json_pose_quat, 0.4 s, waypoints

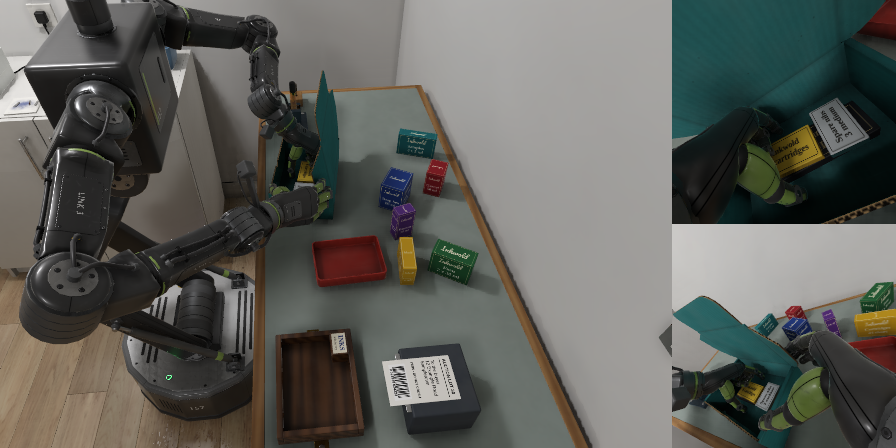R 371 -154 145, 0 91 -42, 100 0 0, 90, tips 15 -5 124, 21 99 125, 4 99 125, -13 100 122, -28 99 105. L 407 35 17, -1 -10 -99, -99 15 -1, 54, tips 15 1 124, 15 -94 126, 6 -43 74, -10 -41 66, -22 -39 60. Base. Camera 369 -892 789, 8 69 -72, 99 -11 1
{"right": {"position": [0.371, -0.154, 0.145], "rotation": [0.381, -0.596, -0.594, -0.383], "gripper": 0.090, "thumb": [0.015, -0.005, 0.124], "index": [0.021, 0.099, 0.125], "middle": [0.004, 0.099, 0.125], "ring": [-0.013, 0.100, 0.122], "little": [-0.028, 0.099, 0.105]}, "left": {"position": [0.407, 0.035, 0.017], "rotation": [0.036, 0.650, -0.758, 0.037], "gripper": 0.054, "thumb": [0.015, 0.001, 0.124], "index": [0.015, -0.094, 0.126], "middle": [0.006, -0.043, 0.074], "ring": [-0.010, -0.041, 0.066], "little": [-0.022, -0.039, 0.060]}, "base": [0.000, 0.000, 0.000]}

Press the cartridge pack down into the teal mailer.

{"right": {"position": [0.366, -0.154, 0.142], "rotation": [0.381, -0.597, -0.594, -0.382], "gripper": 0.087, "index": [0.021, 0.096, 0.126], "middle": [0.004, 0.097, 0.126], "ring": [-0.013, 0.099, 0.122], "little": [-0.027, 0.099, 0.105]}, "left": {"position": [0.407, 0.037, 0.012], "rotation": [0.038, 0.651, -0.757, 0.035], "gripper": 0.052, "thumb": [0.016, -0.001, 0.125], "middle": [0.006, -0.044, 0.077], "ring": [-0.010, -0.041, 0.065], "little": [-0.021, -0.039, 0.060]}}
